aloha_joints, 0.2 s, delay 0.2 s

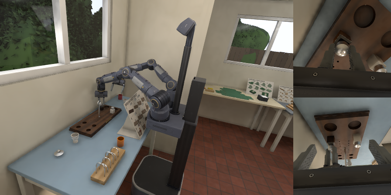R joints 14 59 28 62 -10 64 -88, 608 -94 176, -5 57 -82, -100 -8 0, 107. L joints -21 76 -34 46 14 66 130, 651 93 95, -1 0 -100, -82 -58 1, 28. Torso joints 598. Base. Camera -175 1153 721, 31 -87 -37, -92 -38 11
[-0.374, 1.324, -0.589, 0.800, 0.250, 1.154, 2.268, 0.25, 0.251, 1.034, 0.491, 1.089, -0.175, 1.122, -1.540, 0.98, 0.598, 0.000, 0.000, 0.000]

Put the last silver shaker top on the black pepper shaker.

[-0.370, 1.332, -0.588, 0.792, 0.251, 1.153, 2.268, 0.00, 0.251, 1.034, 0.491, 1.089, -0.175, 1.122, -1.540, 0.98, 0.597, 0.000, 0.000, 0.000]
